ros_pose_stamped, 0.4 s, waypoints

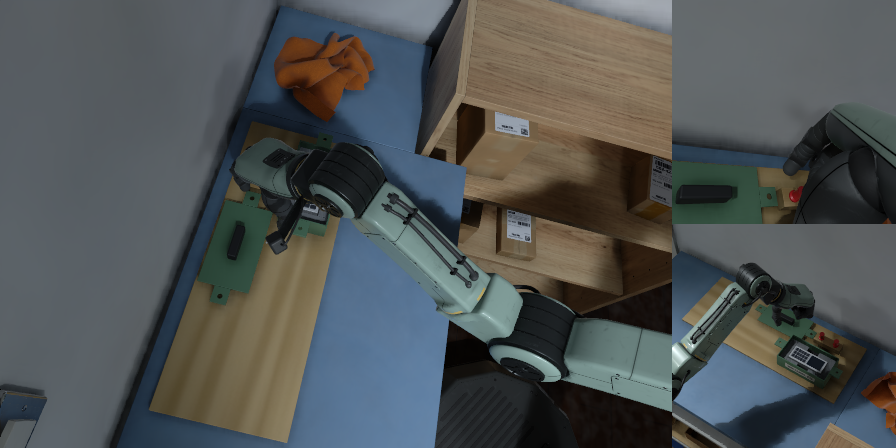R 786 246 977, 0 -1 -100, 100 6 0, 50, tips 20 8 149, 20 101 150, 8 52 90, -13 48 80. Camera 518 455 1684, 21 -36 -91, -65 -74 14
pose: {position: {x: 0.7856, y: 0.2458, z: 0.9766}, orientation: {x: 0.685, y: 0.729, z: -0.001, w: 0.004}}
gripper: {position: 0.0500}
thumb: {thumb_x: 0.0197, thumb_y: 0.0077, thumb_z: 0.1489}
index: {index_x: 0.0198, index_y: 0.1015, index_z: 0.1499}
middle: {middle_x: 0.0078, middle_y: 0.0521, middle_z: 0.0896}
ring: {ring_x: -0.0134, ring_y: 0.0484, ring_z: 0.0796}

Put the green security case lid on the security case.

pose: {position: {x: 0.7852, y: 0.2873, z: 0.9729}, orientation: {x: 0.557, y: 0.830, z: 0.000, w: 0.003}}
gripper: {position: 0.0410}
thumb: {thumb_x: 0.0197, thumb_y: 0.0151, thumb_z: 0.1489}
index: {index_x: 0.0198, index_y: 0.0938, index_z: 0.1499}
middle: {middle_x: 0.0078, middle_y: 0.0522, middle_z: 0.0897}
ring: {ring_x: -0.0134, ring_y: 0.0482, ring_z: 0.0794}
